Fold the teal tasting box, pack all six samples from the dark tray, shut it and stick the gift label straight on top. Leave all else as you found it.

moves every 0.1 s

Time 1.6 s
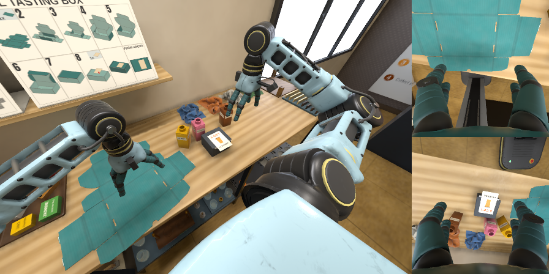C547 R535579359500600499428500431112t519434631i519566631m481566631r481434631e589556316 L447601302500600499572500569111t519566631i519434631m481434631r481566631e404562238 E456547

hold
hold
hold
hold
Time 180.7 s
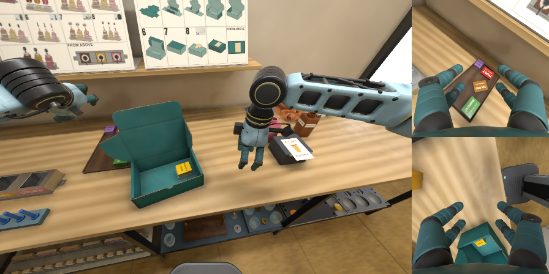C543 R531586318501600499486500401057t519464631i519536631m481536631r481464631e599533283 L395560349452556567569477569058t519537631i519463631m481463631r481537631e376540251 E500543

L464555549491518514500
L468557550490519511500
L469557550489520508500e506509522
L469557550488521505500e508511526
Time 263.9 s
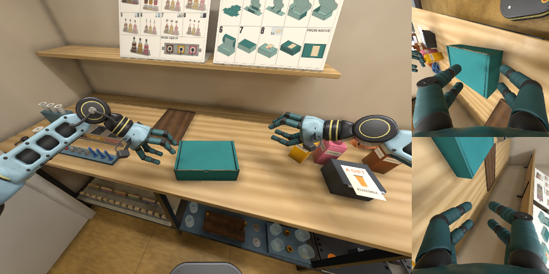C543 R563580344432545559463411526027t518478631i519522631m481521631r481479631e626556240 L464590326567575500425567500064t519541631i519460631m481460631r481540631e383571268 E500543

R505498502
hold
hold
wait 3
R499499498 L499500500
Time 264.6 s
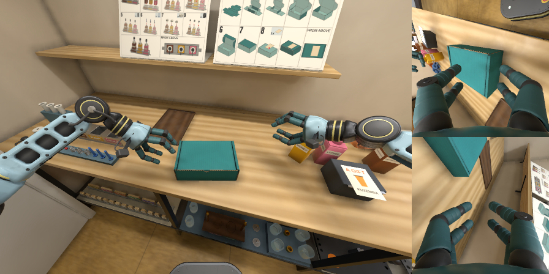C543 R564580345432542560468409528027t518478631i519522631m481521631r481479631e626556239 L464590326567574500426567500064t519541631i519460631m481460631r481540631e383571268 E500543

hold
R499499498
L499500499
hold
R499499499
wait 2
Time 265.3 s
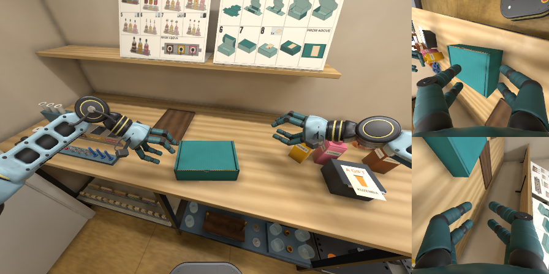C543 R564580345432542560468409528027t518478631i519522631m481521631r481479631e626556239 L464590326567574500426567500064t519541631i519460631m481460631r481540631e383571268 E500543

B499504493
B496511481
B493519466
B491527454
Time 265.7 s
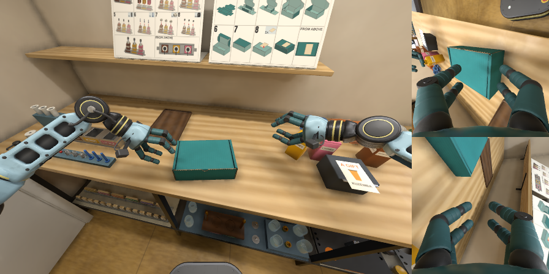C543 R564580344432542559469409528027t518478631i519522631m481521631r481479631e625556236 L464590326567575500425567500064t519541631i519460631m481460631r481540631e381571268 E500543

B490534442
B489539433
B488543426
B487545423
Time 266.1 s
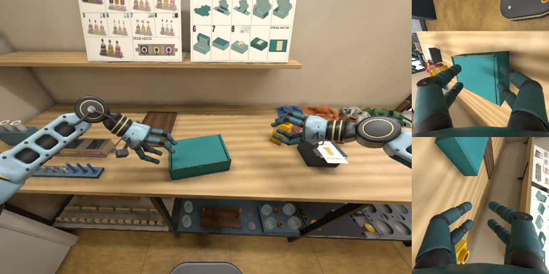C543 R564580345432542560468409528027t518478631i519522631m481521631r481479631e626556239 L464590326567575500425567500064t519541631i519460631m481460631r481540631e382571268 E500543

B487545422
B487544424
B488542428
B489537435
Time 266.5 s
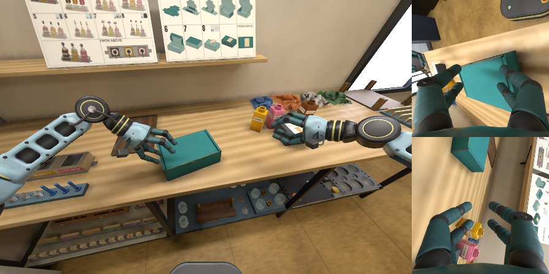C543 R564580345432542560468409528027t518478631i519522631m481521631r481479631e627556240 L464590326567574500426567500064t519541631i519460631m481460631r481540631e383571268 E500543

B491531445
B493524458
B495517471
B497508485
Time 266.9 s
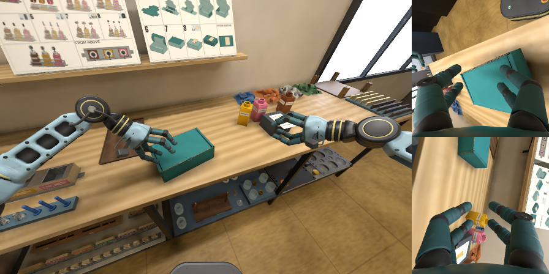C543 R564580345432542560468409528027t518478631i519522631m481521631r481479631e627556240 L464590326567574500426567500064t519541631i519460631m481460631r481540631e383571268 E500543

hold
hold
hold
hold
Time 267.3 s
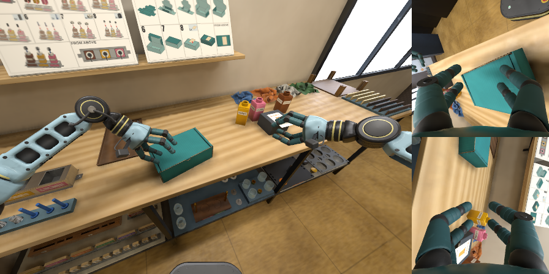C543 R564580345432542560468409528027t518478631i519522631m481521631r481479631e626556239 L464590326567575500425567500064t519541631i519460631m481460631r481540631e382571268 E500543

hold
R517505508500506500500
R536512518500513500500
R551518526500518500500
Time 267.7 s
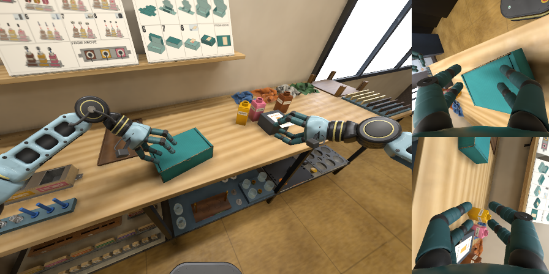C543 R569581347435542563470409530027t518478631i519522631m481521631r481479631e627556239 L464590326567574500426567500064t519541631i519460631m481460631r481540631e383571268 E500543

R556519528500520500500
R556519528501520499500
R556519528501521499500
R557520528501521499500
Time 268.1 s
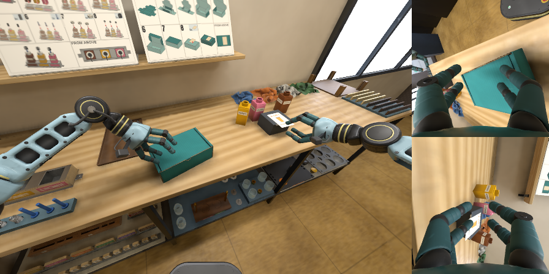C543 R587588357450542576477409535027t518478631i519522631m481521631r481479631e626556240 L464590326567574500426567500064t519541631i519460631m481460631r481540631e383571268 E500543

R556519528500521499500
R548517524500518499500
R537512519500514499500
R523507511500509500500
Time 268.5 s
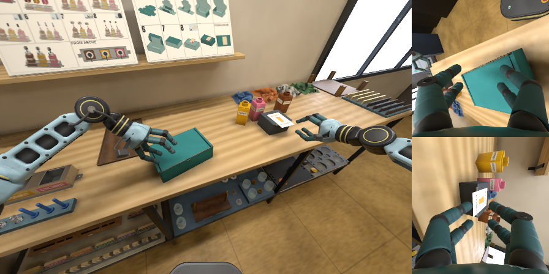C543 R604594366467542584484409539027t518478631i519522631m481521631r481479631e626557244 L464590326567575500425567500064t519541631i519460631m481460631r481540631e383571268 E500543

hold
R504501501
hold
hold
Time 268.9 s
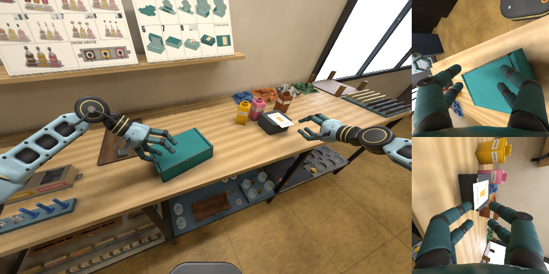C543 R607594367470542586486409540027t518478631i519522631m481521631r481479631e626557245 L464590326567575500425567500064t519541631i519460631m481460631r481540631e383571268 E500543

hold
R494507506
R489515512
R485522518
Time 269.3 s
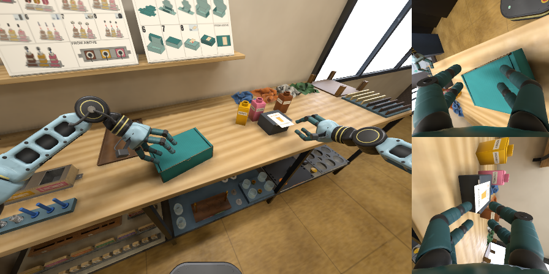C543 R605597370470542586486409540027t518478631i519522631m481521631r481479631e625557247 L464590326567575500425567500064t519541631i519460631m481460631r481540631e383571268 E500543

R485523520
R487520519
R489515519e492503525
R490509522501500499500e490504528
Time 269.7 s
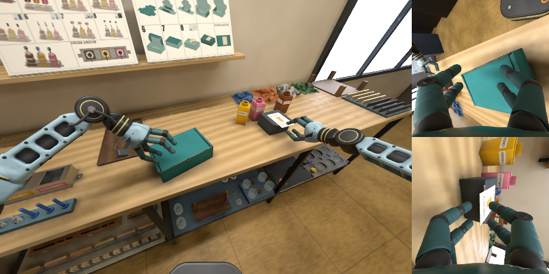C543 R601604376470542585486409540027t518478631i519522631m481521631r481479631e623559255 L464590326567575500425567500064t519541631i519460631m481460631r481540631e383571268 E500543

R491505524e489503528
R493503519
R496501510500500500500
hold
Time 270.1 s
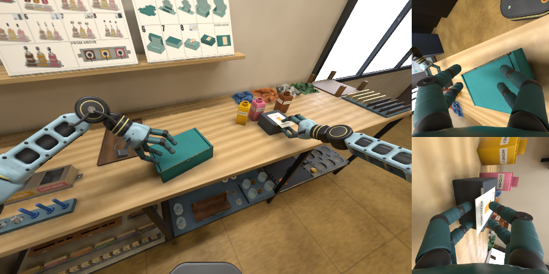C543 R599606382470542586486409540027t518478631i519522631m481521631r481479631e620560262 L464590326567575500425567500064t519541631i519460631m481460631r481540631e383571267 E500543

hold
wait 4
R500498499
hold
hold
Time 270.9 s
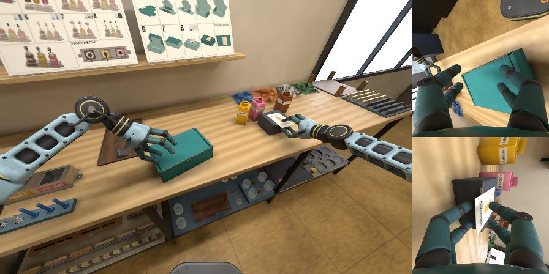C543 R599605383470542586486409540027t518478631i519522631m481521631r481479631e620560262 L464590326567574500426567500064t519541631i519460631m481460631r481540631e383571268 E500543

R500499499
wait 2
Rt500505500i500495500m500495500r500504500
hold
Rt500505500m500495500
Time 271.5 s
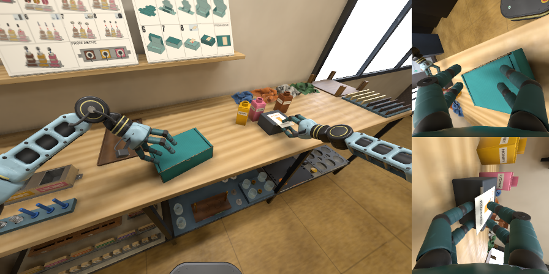C543 R599605382470542586486409540020t518482631i519518631m481518631r481482631e620560262 L464590326567574500426567500064t519541631i519460631m481460631r481540631e383571268 E500543

Rt500505500i500495500m500495500r500504500
Rt500505500i500495500m500495500r500504500
Rt500505500m500495500r500504500
Rt500505500i500495500m500495500r500504500
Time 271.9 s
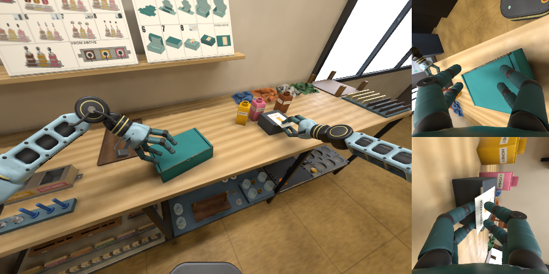C543 R599605382470542586486409540009t518488631i519514631m481513631r481486631e620560262 L464590326567574500426567500064t519541631i519460631m481460631r481540631e383571268 E500543

Rt500505500i500495500m500495500r500504500
Rt500505500i500495500m500495500r500504500
Rt500506500i500495500m500495500r500504500
Ri500495500m500495500r500504500
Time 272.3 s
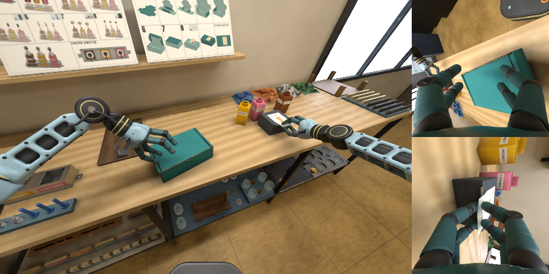C543 R599605382470542586486409540000t518493632i519509631m481508631r481490631e620560262 L464590326567574500426567500064t519541631i519460631m481460631r481540631e383571268 E500543

Ri500499500m500499500r500504501
Rt500502499i500500499r500504500
Ri500500499m500500499r500505500
Rt500506498i500492497m500491497r500504498
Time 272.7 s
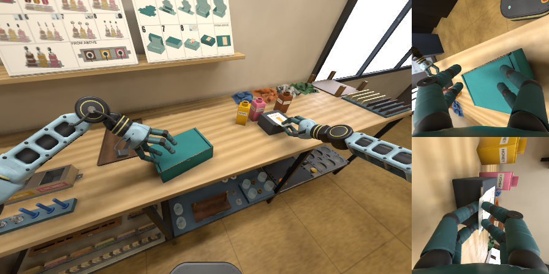C543 R599605382470542586486409540000t518494632i519510631m481509632r481493631e620560262 L464590326567574500426567500064t519541631i519460631m481460631r481540631e383571268 E500543

Rt500509496i500485494m500485493r500509495
Rt500512494i500480491m500480490r500514492
Ri500482491
Ri500483492
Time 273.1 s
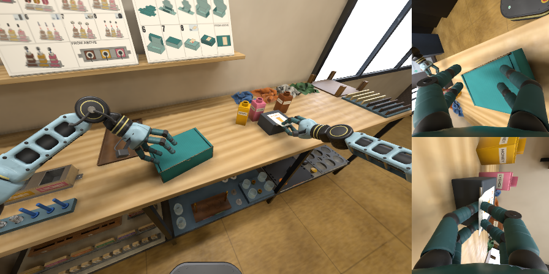C543 R599605383470542586486409539000t518495631i519507631m481507631r481494630e620560262 L464590326567574500426567500064t519541631i519460631m481460631r481540631e383571268 E500543

Rm500483491
Ri500484492
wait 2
R507489479 L497499503503503503500t500495500i500505500m500505500r500495500
R514478459 L495498507505506506500
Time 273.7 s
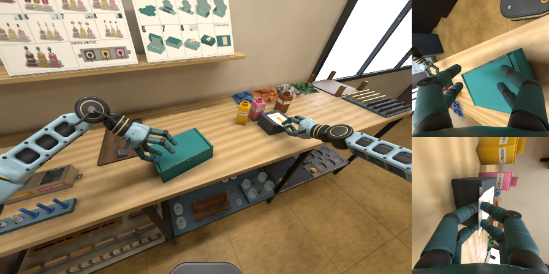C543 R599605382470542586486409539000t518495631i519507631m481506631r481494630e621559261 L464590326566575500425566501063t519540631i519460631m481460631r481540631e383571267 E500543

R520466441 L494497509507509509500t500495500i500505500m500505500
R518458439 L494496508508510510500t500495500i500505500m500505500r500495500
R505452454499498500500 L493497510508511510500t500495500i500505500m500505500r500495500
R489448471498497500500 L492498513508511509500t500495500i500505500m500505500r500495500
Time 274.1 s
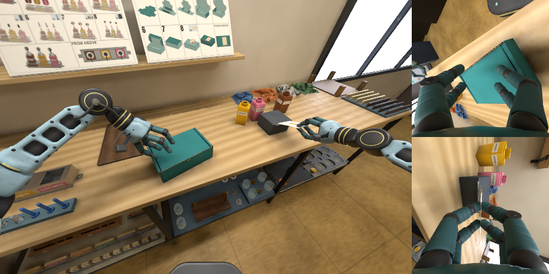C543 R605593364470542586486409540000t518496631i519507631m481506631r481494630e626557242 L461590330558581500420558514051t519533631i519466631m481466631r481534631e385570273 E500543

R465457483497497499500 L492498512508511509500t500495500i500505500m500505500r500495500
R446471488497497499500 L493497512507510510500t500495500i500505500m500505500r500495500
R432485489498496499500 L493497510507510510500t500495500i500505500m500505500r500495500
R428493489498496499500 L493497511507511510500t500495500i500505500m500505500r500494500
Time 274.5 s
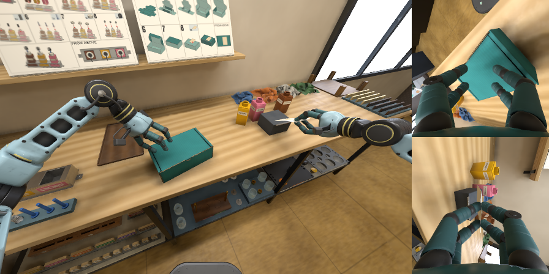C543 R591582359468545583483411542000t518496631i519507631m481506631r481494630e626556239 L459589334549587500417547529039t519528631i519472631m481471631r481529631e389568277 E500543

R426497489498496500500 L493497511507511510500t500495500i500505500m500505500r500494500
R426498489498496500500 L493497511506511510500t500495500i500505500m500505500r500494500
R426498489498496500500e494492531 L493497511506511510500t500495500i500505500m500505500r500494500e507494509
R426499489498496499500 L493497511505512509500t500495500i500505500m500505500r500494500e511494512
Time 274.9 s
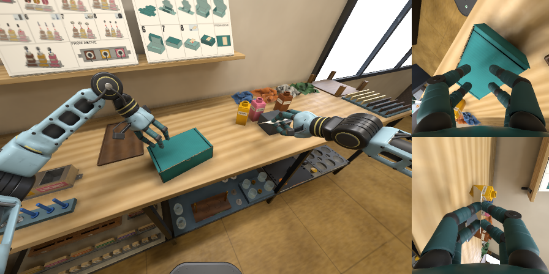C543 R566581356465548580481412544000t518496631i519507631m481506631r481494630e625555246 L457588338539592500417535543028t519522631i519477631m481477631r481522631e392566281 E500543

R426499489498496499500 L493498511505512509500t500495500i500505500m500505500r500494500
R426499489498496499500 L493497511505512510500t500495500i500505500m500505500r500494500
R426499489498496499500 L493498511504512510500t500495500i500505500m500505500r500494500
R427499489498497499500 L493497511504512510500t500495500i500505500m500505500r500494500
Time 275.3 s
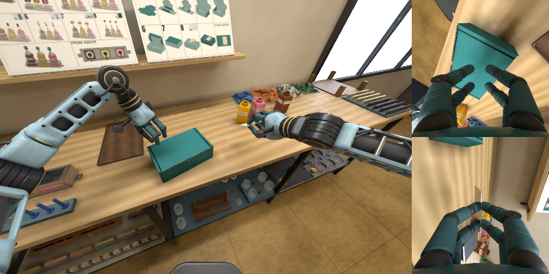C543 R542581353462550578477414545000t518496631i519507631m481506631r481494630e621551260 L454588342529596500421524556017t519516631i519483631m481482631r481515631e396564285 E500543

R427499489498497499500e467489554 L493497511504512510500t500495500i500505500m500505500r500494500
R427499489498496499500e462488553 L493497511504512510500t500496500i500505500m500505500e510486510
R426499489498496499500e457487551 L494497511503512510500i500505500m500505500e510484507
R426499488498496499500 L493497510503512510500t500494498i500509497m500510497r500490496e509483508
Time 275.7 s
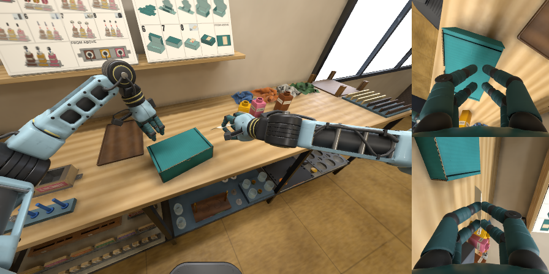C543 R521581350461553575475415546000t518496631i519507631m481506631r481494630e610547278 L452587346520598500426514566007t519511631i519487631m481487631r481510631e399560288 E500543

R427499488498496499500 L494497510502513510500t500499500i500502500m500503500r500500499e510484508
R427499488498496499500 L493497511502513510500r500501500e511484507
R427500489498496499500 L493497511502513509500e510485506
R429500489498496500500 L494497511502512509500e511484507
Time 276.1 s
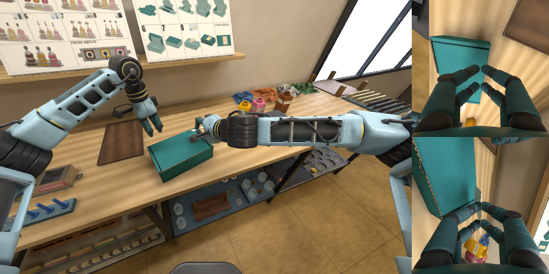C543 R493581346458556572471417548000t518496631i519507631m481506631r481494630e591544292 L449586350507600500437504578002t519509631i519491631m481491631r481509631e403555290 E500543

R439502490498497500500 L495498509502510508500e509486505
R453502492 L496497506501508507500e508488504
R472502495499498500500 L498498503501505504500
hold
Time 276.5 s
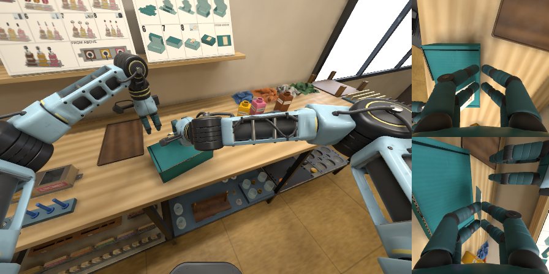C543 R476582344457557570469418549000t518496631i519507631m481506631r481494630e575543298 L448586353500600501446499584002t519509631i519490631m481491631r481509631e405551291 E500543

R498500499500499500500
R501500499
hold
hold
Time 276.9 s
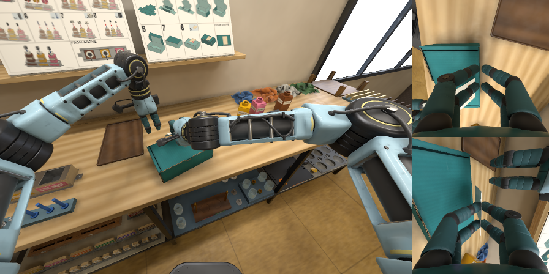C543 R475582344456557569469418548000t518496631i519507631m481506631r481494630e575543298 L447586353499600502446498584002t519509631i519490631m481491631r481509631e405550292 E500543

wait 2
L502500499
R502500499
L502499499
hold
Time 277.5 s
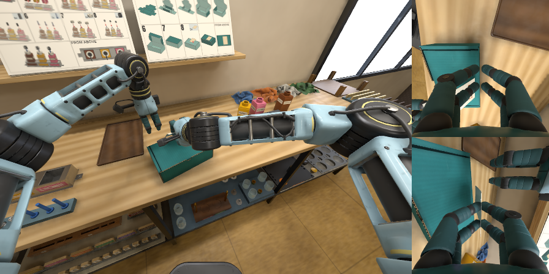C543 R475582344456557569469418548000t518496631i519507631m481506631r481494630e575543298 L448586353499600502446498584002t519509631i519490631m481491631r481509631e405550292 E500543

R501499499
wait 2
R502508497
R504517494500499500500 L503500499
R507525489 L513501501
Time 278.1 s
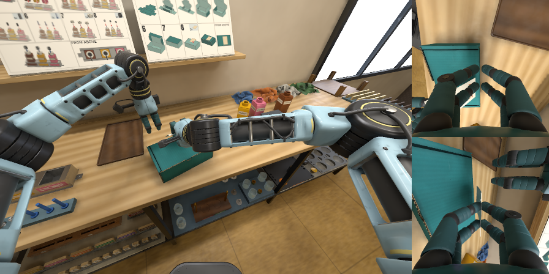C543 R475584343456557569469418548000t518496631i519507631m481506631r481494630e575544299 L448586353499600502446498584002t519509631i519490631m481491631r481509631e405550292 E500543

R509527486 L525503504500499501500
R510527486 L537509506
R508524489 L544516506
R506521492 L542526503
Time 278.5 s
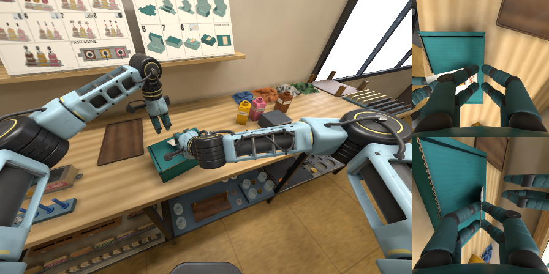C543 R478593339456557569469418548000t518496631i519507631m481506631r481494630e578550299 L458588355499600501446498584002t519509631i519490631m481491631r481509631e413551296 E500543

R504516494 L535530500
R502510495 L522524498
hold
hold
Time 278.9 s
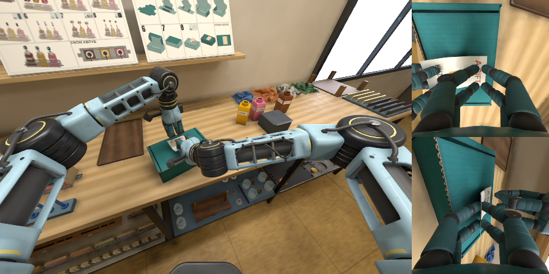C543 R479598338456557569469418548000t518496631i519507631m481506631r481494630e578552298 L467596355498600501445498584002t519509631i519490631m481491631r481509631e418554298 E500543

hold
hold
R501499500500498500500t500510496i500483492m500483492e502495499
R501499500500497500500e502496499 L501501499
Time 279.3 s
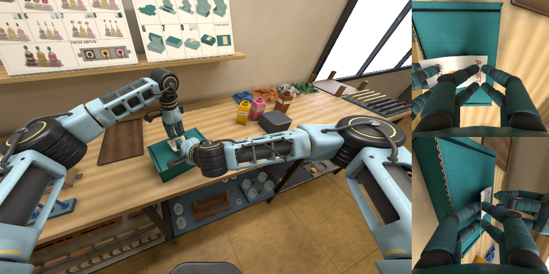C543 R479598338455558569468418548000t518496631i519507631m481506631r481494630e578552298 L467597355499600501445498584002t519509631i519490631m481491631r481509631e418554298 E500543

L501508498
L501516498500500499500
R500500499 L501519498
Ri500482491m500484492 L500517498
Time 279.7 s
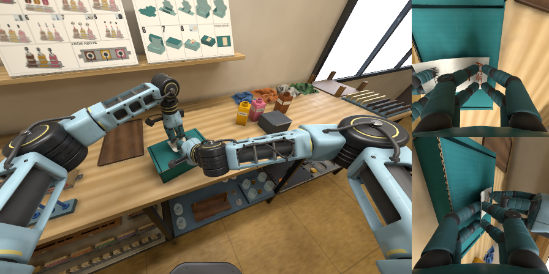C543 R479598338454558568467418547000t518496631i519507631m481505631r481494630e579552298 L467602355499600501445498584002t519509631i519490631m481491631r481509631e417556297 E500543

L501512499
L500507499
L500507499
Lt500502500m500499500
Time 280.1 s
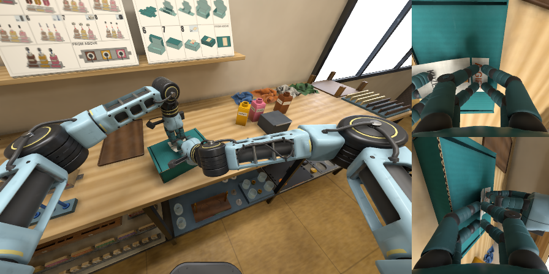C543 R479599338454557568467418547000t518495632i519506631m481505631r481494630e579552299 L467603355500600502445498584002t519509631i519490631m481491631r481509631e417557298 E500543

hold
Lt500502501r500501501
Lr500501501
Li500501500m500501500r500499500
Rt500506497i500491496m500492496r500506497 Lt500497499i500506498m500507498r500494498
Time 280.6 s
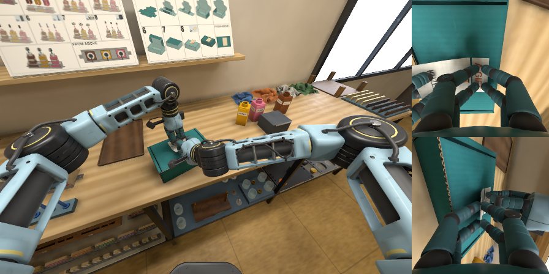C543 R479599338454558568467418547000t518495632i519506631m481505631r481494630e579552299 L467603355499600502445498584002t519509630i519491631m481491631r481509631e417557298 E500543

Rt500501500i500501500m500499500r500499500 Lt500494497i500512495m500512495r500488495
Rt500498500i500502500m500502500r500498500 Lt500493497m500512495
Rt500496500i500504500m500504500r500496500 Lt500495499i500507497m500508497r500492497
Rt500488499i500510499m500511499r500489500 Lt500496499m500507497r500493497
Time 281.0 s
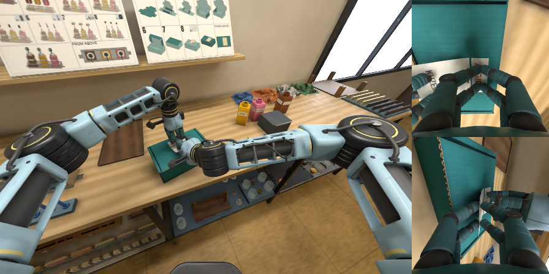C543 R479599338454558568467418547001t518492632i519509631m481508631r481491630e579552299 L467604355499600502445498584000t519507629i519495629m481494630r481506629e417557298 E500543

Rt500474498i500521500m500522500r500474500 Lt500497499m500506497
Rt500470497i500521500m500522500r500468499 Li500504498m500505498r500495498
Rt501475496i500515500r500469498 Lt500499500i500503499m500503499r500496499
Rt501484496r500477497 Li500503499
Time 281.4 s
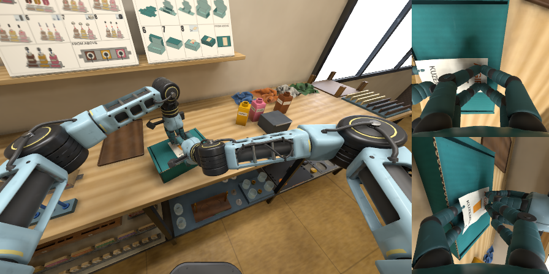C543 R479598339454557568468418547048t518465629i519529631m481529631r481465630e579552299 L468604355500600502445499584000t519506629i519494629m481494630r481506629e417557298 E500543

Rr500483498 Lt500499500i500504499
Rt500502501i500491499m500491499r500503501 Li500504499
Rt500515500i500477494m500476494r500522498 Li500503499m500503499r500498499
Rt500527496i500462484m500462484r500539489 Lt500500501i500502499m500502499
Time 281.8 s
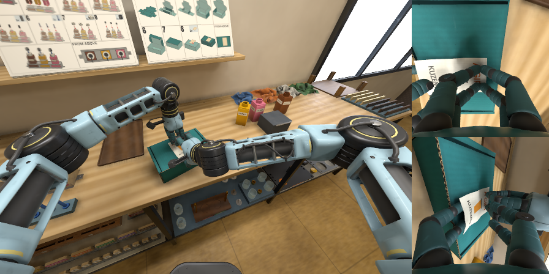C543 R479598338454557568467418547031t519471629i519518629m481518629r481472629e579552299 L467604355500600502445499584000t519507629i519494629m481493630r481506629e417557298 E500543

R500499499t500528493i500464481m500464481r500541485 Lt500501501i500501500m500501500r500499500
R500498499t500512497i500484492m500484492r500520493
R501496497t500505501i500498503m500496501r500508499 Li500501500m500501500r500500501
R503495494t500500503i500504506m500501505r500502502 Lt500502501i500500501r500501500
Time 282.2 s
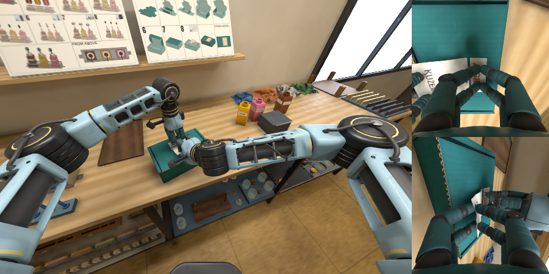C543 R479598338454558568467418547000t519487627i519500623m481502623r481489627e579552299 L467604355500600501446499584000t519506629i519493630m481493630r481506630e417557298 E500543

R505495491t500498503i500507506m500504505r500498502 Lm500500501
R507495488499500499500t500496502i500507504m500506504r500496502 Li500499501r500502501
R510494485497500498500t500496501i500508504m500508503r500495501 Lt500503501m500499501
R510494486496500497500t500501501i500503503m500503503r500500501
